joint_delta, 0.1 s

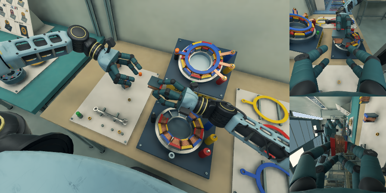R joints 49 41 -79 107 -11 25 -114, 400 90 1060, 3 100 6, 0 6 -100, 26, tips 19 -19 130, 19 23 131, -19 6 130, -19 -3 130. L joints 68 80 -79 106 149 -62 2, 422 197 1071, -1 -90 -44, -100 1 0, 44, tips 18 30 131, 19 -30 131, -19 -29 131, -19 29 131. Torso joints 758. Base. Camera 119 28 1446, 51 21 -83, 38 -93 0

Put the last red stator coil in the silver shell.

R610549417564468417588485t500524489i500460477m500467475r500534473 L519487504470455472532499t500500500i500500500m500500500r500500500 B500500500
